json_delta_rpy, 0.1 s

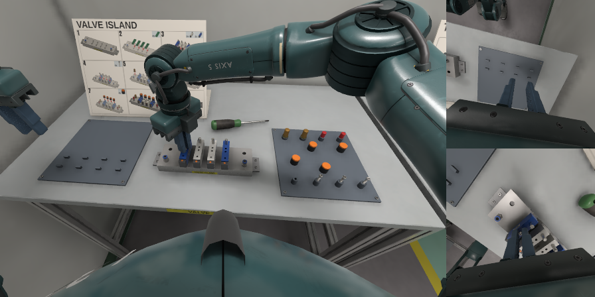R 446 102 64, -1 0 -100, 82 -58 -1, 7. L 415 410 155, 0 0 -100, 7 100 0, 24. Base. Head 0 48. Camera 108 0 429, 67 0 -74, 0 -100 0

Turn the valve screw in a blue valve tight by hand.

{"right": {"rotation": {"roll": -0.3, "pitch": 0.0, "yaw": -12.0}, "grip": 0.00}}
